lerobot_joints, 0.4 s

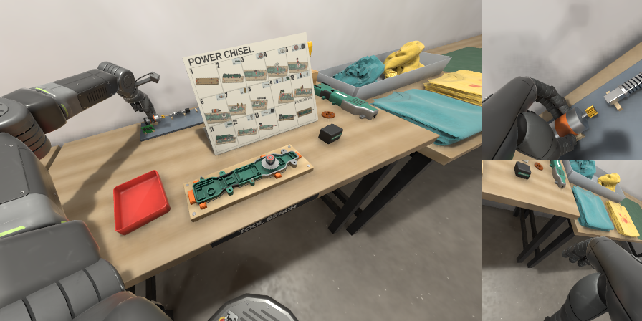R joints 134 87 -67 125 -72 100 -150, 332 -334 204, 0 0 -100, 97 26 0, 96, tips 15 -12 123, 21 106 124, 4 106 125, -13 107 122, -28 104 102. L joints -31 112 30 59 88 -56 40, 529 708 40, -1 0 -100, -64 -77 0, 27, tips 15 -27 124, 24 -69 125, 7 -69 125, -10 -41 58, -22 -41 52. Torso joints 158. Base. Head 29 35. Camera 170 44 377, 58 39 -71, 47 -88 -10
{"right_j1.pos": 133.8, "right_j2.pos": 86.6, "right_j3.pos": -67.1, "right_j4.pos": 125.2, "right_j5.pos": -71.8, "right_j6.pos": 99.9, "right_j7.pos": -150.4, "right_grip.pos": 100, "right_thumb_x.pos": 15.0, "right_thumb_y.pos": -12.0, "right_thumb_z.pos": 123.1, "right_index_x.pos": 21.1, "right_index_y.pos": 105.7, "right_index_z.pos": 124.2, "right_middle_x.pos": 4.0, "right_middle_y.pos": 106.2, "right_middle_z.pos": 125.3, "right_ring_x.pos": -12.5, "right_ring_y.pos": 106.7, "right_ring_z.pos": 121.6, "right_little_x.pos": -28.2, "right_little_y.pos": 104.4, "right_little_z.pos": 102.2, "left_j1.pos": -31.2, "left_j2.pos": 111.9, "left_j3.pos": 30.1, "left_j4.pos": 59.4, "left_j5.pos": 88.1, "left_j6.pos": -55.8, "left_j7.pos": 40.1, "left_grip.pos": 28, "left_thumb_x.pos": 15.3, "left_thumb_y.pos": -27.0, "left_thumb_z.pos": 124.1, "left_index_x.pos": 23.9, "left_index_y.pos": -68.6, "left_index_z.pos": 125.4, "left_middle_x.pos": 7.1, "left_middle_y.pos": -68.8, "left_middle_z.pos": 125.0, "left_ring_x.pos": -9.9, "left_ring_y.pos": -41.1, "left_ring_z.pos": 57.7, "left_little_x.pos": -21.6, "left_little_y.pos": -41.2, "left_little_z.pos": 52.2, "t1.pos": 158.4, "forward.pos": 0.0, "left.pos": 0.0, "turn_left.pos": 0.0, "pan.pos": 28.6, "tilt.pos": 35.4}

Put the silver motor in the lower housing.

{"right_j1.pos": 133.8, "right_j2.pos": 86.7, "right_j3.pos": -67.1, "right_j4.pos": 125.2, "right_j5.pos": -71.8, "right_j6.pos": 99.9, "right_j7.pos": -150.4, "right_grip.pos": 100, "right_thumb_x.pos": 14.9, "right_thumb_y.pos": -11.9, "right_thumb_z.pos": 123.1, "right_index_x.pos": 21.1, "right_index_y.pos": 105.6, "right_index_z.pos": 124.2, "right_middle_x.pos": 3.9, "right_middle_y.pos": 106.2, "right_middle_z.pos": 125.3, "right_ring_x.pos": -12.6, "right_ring_y.pos": 106.7, "right_ring_z.pos": 121.6, "right_little_x.pos": -28.2, "right_little_y.pos": 104.3, "right_little_z.pos": 102.2, "left_j1.pos": -29.4, "left_j2.pos": 112.7, "left_j3.pos": 30.7, "left_j4.pos": 58.1, "left_j5.pos": 88.8, "left_j6.pos": -58.1, "left_j7.pos": 38.4, "left_grip.pos": 12, "left_thumb_x.pos": 18.2, "left_thumb_y.pos": -55.4, "left_thumb_z.pos": 113.5, "left_index_x.pos": 21.7, "left_index_y.pos": -52.0, "left_index_z.pos": 120.4, "left_middle_x.pos": 5.4, "left_middle_y.pos": -53.4, "left_middle_z.pos": 118.9, "left_ring_x.pos": -9.9, "left_ring_y.pos": -41.8, "left_ring_z.pos": 56.8, "left_little_x.pos": -21.6, "left_little_y.pos": -42.3, "left_little_z.pos": 51.0, "t1.pos": 158.6, "forward.pos": 0.1, "left.pos": 0.2, "turn_left.pos": 0.0, "pan.pos": 28.5, "tilt.pos": 35.4}
